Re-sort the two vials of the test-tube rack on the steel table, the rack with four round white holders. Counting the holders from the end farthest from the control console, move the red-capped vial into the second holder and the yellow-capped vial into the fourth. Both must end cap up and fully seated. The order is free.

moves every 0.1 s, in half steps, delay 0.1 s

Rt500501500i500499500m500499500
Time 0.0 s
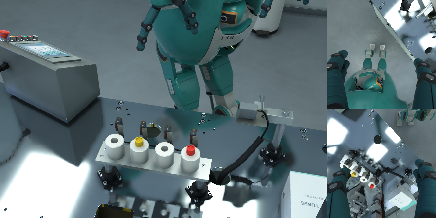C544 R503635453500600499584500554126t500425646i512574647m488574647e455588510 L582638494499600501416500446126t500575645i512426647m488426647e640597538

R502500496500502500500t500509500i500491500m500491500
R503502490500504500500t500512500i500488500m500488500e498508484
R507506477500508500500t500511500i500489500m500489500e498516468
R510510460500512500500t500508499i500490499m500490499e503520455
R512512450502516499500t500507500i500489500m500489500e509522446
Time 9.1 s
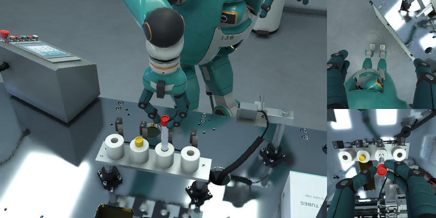C544 R502658404501600500598499480013t500483645i512513646m488513646e475603474 L582638494499600501416500446126t500575645i512426647m488426647e640596538

hold
hold
hold
R500516500
R500532500e489514496
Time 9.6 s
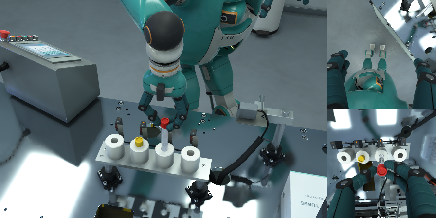C544 R502659404501600499598499480013t500483645i512513646m488513646e475603474 L582638494499600501416500446126t500575645i512426647m488426647e640596538

R500550500
R500560500
R500558500
R498552501
R498536501
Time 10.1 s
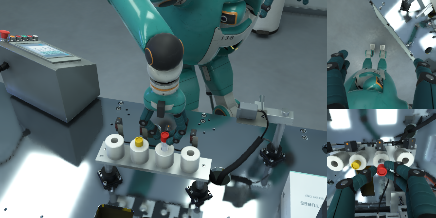C544 R502672404501600500598499480013t500483645i512513646m488513646e473607473 L582638494499600501416500446126t500575645i512426647m488426647e640597538

R500524500
hold
hold
R500500500
hold
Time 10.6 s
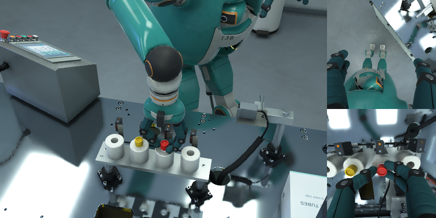C544 R502678404501600499598499480013t500483645i512513646m488513646e472608472 L582638494499600501416500446126t500575645i512426647m488426647e640597538

hold
R500502500
R500504500t500499500i500501500m500501500
Rt500497500i500503500m500503500
Rt500496500i500504500m500504500
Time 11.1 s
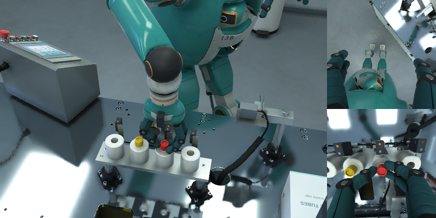C544 R502679404501600499598499480014t500483645i512514646m488514646e472608472 L582638494499600501416500446126t500575645i512426647m488426647e640597538

Rt500495500i500505500m500505500
Rt500488500i500513500m500513500
Rt500489500i500514500m500514500
R500492500t500491500
R500474500
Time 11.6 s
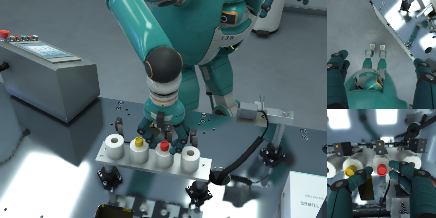C544 R502679404501600500598499480040t500470645i512527646m488527646e472608472 L582638494499600501416500446126t500575645i512426647m488426647e640597538

R496460501500500497500
R488456504501500494500
R475464507501502494500
R460478508
R452492509
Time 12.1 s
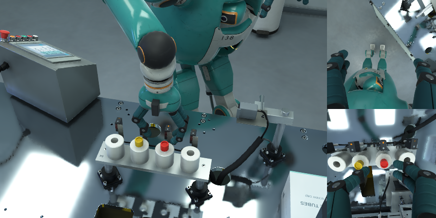C544 R499669405504600500598496479046t500468645i512531646m488531646e469607474 L582638494499600501416500446126t500575645i512426647m488426647e640597538

R450500511
R457504510
R468508507
R481508505
hold
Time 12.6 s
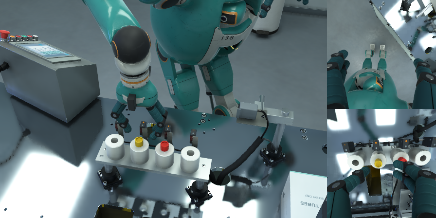C544 R487669407505600499598495479046t500468645i512531646m488531646e459612478 L582638494499600501416500446126t500575645i512426647m488426647e640597538

R498500501
hold
hold
R499512498t500505500i500496500m500496500
R497524500
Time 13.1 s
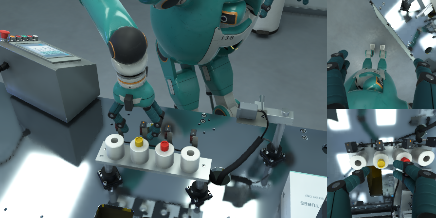C544 R486670407504600500598496479046t500468645i512531646m488531646e458612478 L582638494499600501416500446126t500575645i512426647m488426647e640597538

R498530501i500496500m500496500
R500530500t500505500i500496500m500496500
R500522500t500505500i500496500m500496500
R500516500i500496500m500496500
R500510500t500504500i500496500m500496500
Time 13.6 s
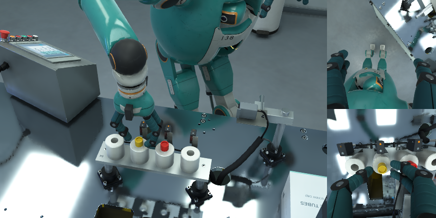C544 R486677407504600500598496479031t500476645i512524646m488524646e458613478 L582638494499600501416500446126t500575645i512426647m488426647e640597538

R500506500t500504500i500496500m500496500
Rt500504500i500496500m500496500
Rt500504500i500496500m500496500
Rt500504500i500496500m500496500
Rt500504500i500496500m500496500
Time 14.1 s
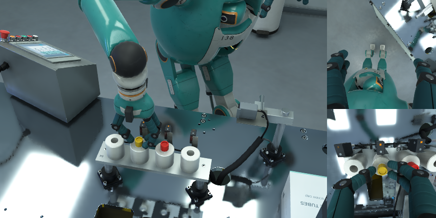C544 R486678407504600500598496479021t500481645i512519646m488519646e458614478 L582638494499600501416500446126t500575645i512426647m488426647e640597538

Rt500504500i500496500m500496500
Rt500504500i500496500m500496500
Rt500504500i500496500m500496500
R500498500t500499500i500496500m500501500
R500492500t500501500i500499500m500499500
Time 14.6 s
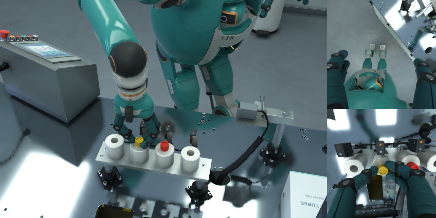C544 R486678407504600500598496479013t500485646i512514646m488516647e458614478 L582638494499600501416500446126t500575645i512426647m488426647e640597538

R500478500t500502499i500501500
R500456500
R500432500e502492503
R500416500i500499499
R500416500
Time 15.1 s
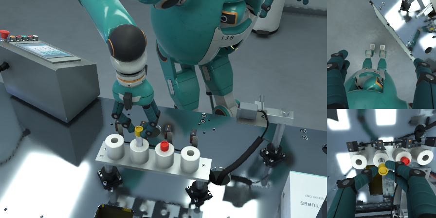C544 R486666407505600499598495479014t500485645i512515647m488516647e458612478 L582638494499600501416500446126t500575645i512426647m488426647e640597538

R502424499
R496440501i500499500
R485458504
R471474505
R455488507
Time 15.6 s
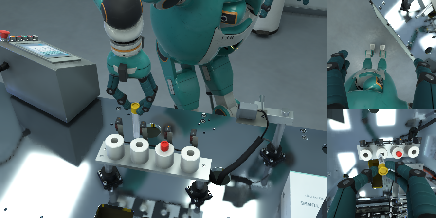C544 R482649408504600500598496479013t500485645i512515646m488516647e461607479 L582638494499600501416500446126t500575645i512426647m488426647e640597538

R447496510500498500500
R447502510
R458506507
R476512505
R491514502
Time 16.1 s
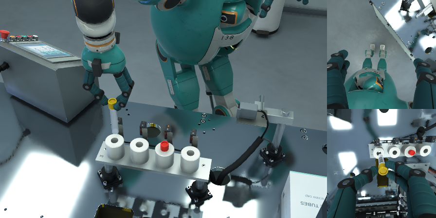C544 R471649410505600499598495480013t500485645i512515647m488516647e455612481 L582638494499600501416500446126t500575645i512426647m488426647e640597538

hold
hold
hold
R497512502499500498500
R496526505496500498500
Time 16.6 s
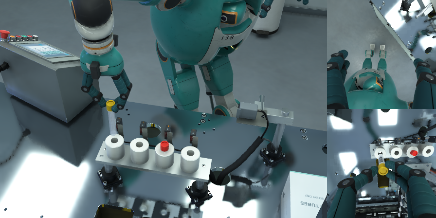C544 R470651410504600499598496480013t500485645i512515647m488516647e453614481 L582638494499600501416500446126t500575645i512426647m488426647e640597538

R498528504496500498500
R500522500499500498500
R500518500
R501518502
R500512500
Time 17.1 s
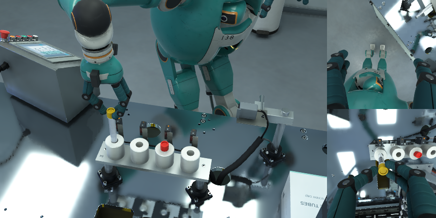C544 R470657411506600498598494480013t500485645i512515647m488516647e448622481 L582638494499600501416500446126t500575645i512426647m488426647e640597538

hold
R500500500
hold
hold
hold
R500516500
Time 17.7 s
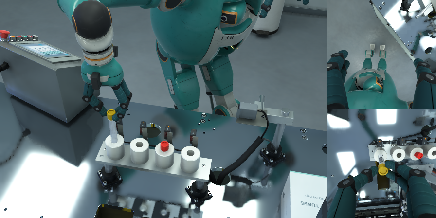C544 R470659411506600498598494480013t500485645i512515647m488516647e448623481 L582638494499600501416500446126t500575645i512426647m488426647e640597538

R500534500
R500552500
R500560500
R500560500
R500552500e489520506
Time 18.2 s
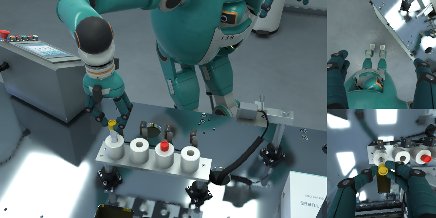C544 R470669411506600498598494480013t500485645i512515647m488516647e445629481 L582638494499600501416500446126t500575645i512426647m488426647e640597538

R500538500
R501524502
R500512500
hold
hold
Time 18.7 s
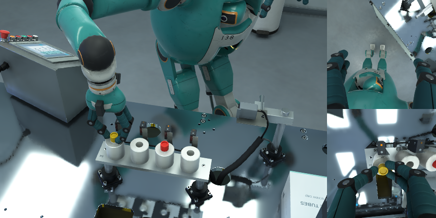C544 R470678411506600498598494480013t500485645i512515647m488516647e443633482 L582638494499600501416500446126t500575645i512426647m488426647e640597538

hold
R500500500t500501500
R500502500t500501500i500499500m500499500
R500504500t500498500i500502500m500502500
Rt500497500i500503500m500503500
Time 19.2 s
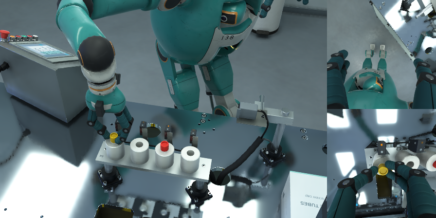C544 R470678411506600498598494480013t500485646i512515647m488516647e443633482 L582638494499600501416500446126t500575645i512426647m488426647e640597538

Rt500495500i500505500m500505500
Rt500491500i500508500m500508500
Rt500485500i500514500m500513500
R500494500
R500482500
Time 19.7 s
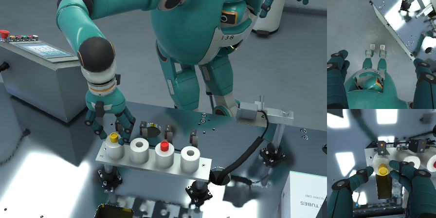C544 R470678411506600498598494480036t500473646i512526647m488527647e443633482 L582638494499600501416500446126t500575645i512426647m488426647e640597538

R501464502
R501444502
R502424506
R503414518
R504416525
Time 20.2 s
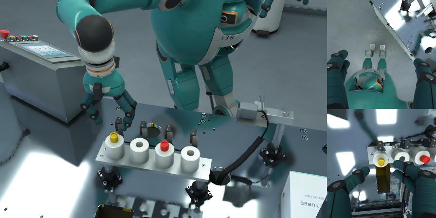C544 R470664412506600498598494480047t500467646i512531647m488532647e445628481 L582638494499600501416500446126t500575645i512426647m488426647e640597538

R505432526
R507450525
R504468522
R501482514
hold
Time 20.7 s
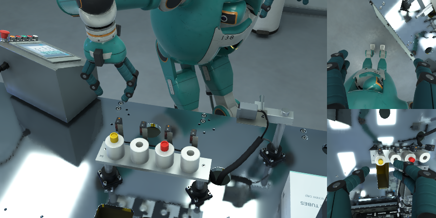C544 R472649419506600497598494480047t500467646i512531647m488532647e445627482 L582638494499600501416500446126t500575645i512426647m488426647e640597538

hold
hold
hold
hold
hold
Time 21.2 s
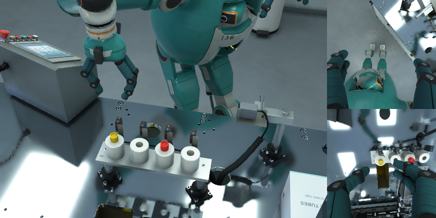C544 R472649419506600498598494480047t500467646i512531647m488532647e445627482 L582638494499600501416500446126t500575645i512426647m488426647e640597538

hold
hold
hold
hold
hold
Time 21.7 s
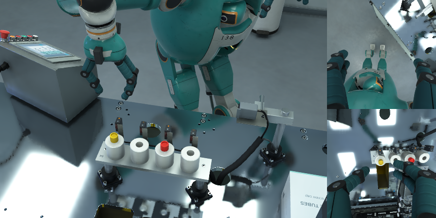C544 R472649419506600498598494480047t500467646i512531647m488532647e445627482 L582638494499600501416500446126t500575645i512426647m488426647e640597538

done
